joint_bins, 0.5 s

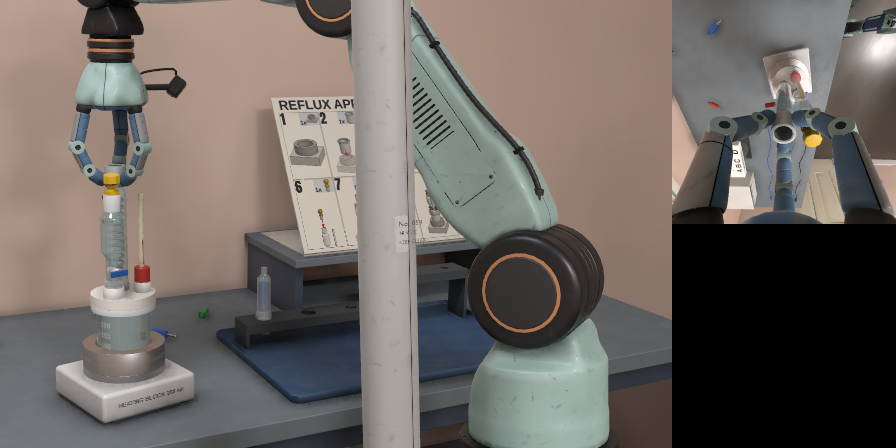R joints -35 27 61 -4 86 -117, 470 313 1190, 0 -1 -100, -89 46 0, 21, tips 0 -19 146, 16 9 145, -15 9 145. Torso joints 289. Base. Camera -776 640 1403, 86 -46 -21, -46 -89 3

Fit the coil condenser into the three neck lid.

128 128 128 128 128 128 69 128 114 131 145 137 134 111 137 135 128 128 128 128
